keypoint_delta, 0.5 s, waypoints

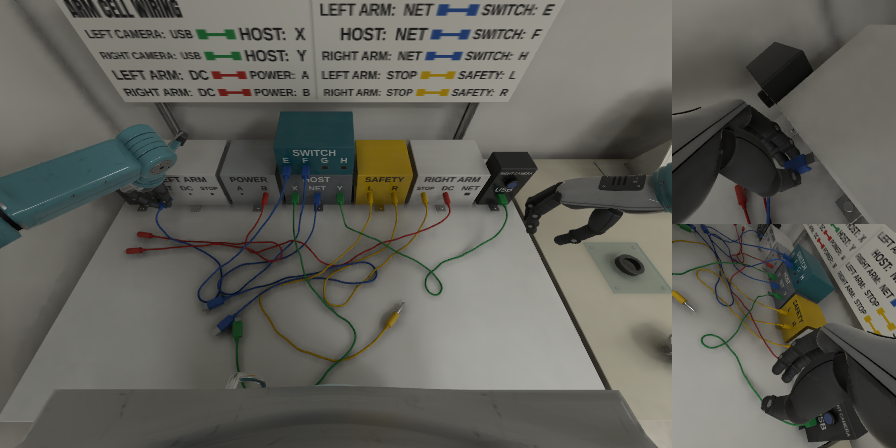R 359 374 245, 0 100 0, -77 0 64, 28, tips 16 25 124, 24 68 125, 7 69 125. L -422 492 409, 1 99 13, 100 0 -10, 10, tips 11 -30 124, 24 -53 125, 6 -57 126. Base. Head 0 55. Camera 548, 0 82 57, 100 0 0

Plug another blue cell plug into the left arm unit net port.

R500500501497501503504501498t500500500i500500500m500500500 L503499505491499504511500502t506472490i497512495m500515493 B501500499 E501500
